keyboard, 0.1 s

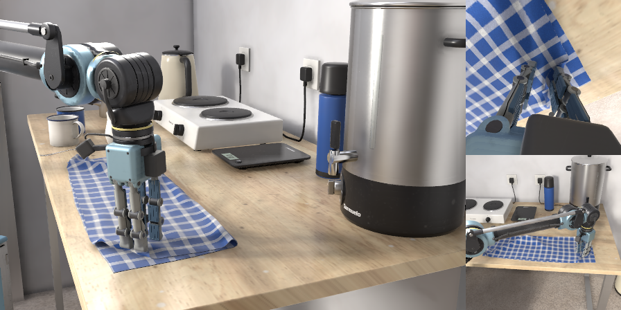R -151 363 842, 2 100 4, -40 4 -91, 32. Camera 1273, 0 26 96, 100 0 0

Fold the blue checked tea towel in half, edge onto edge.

-
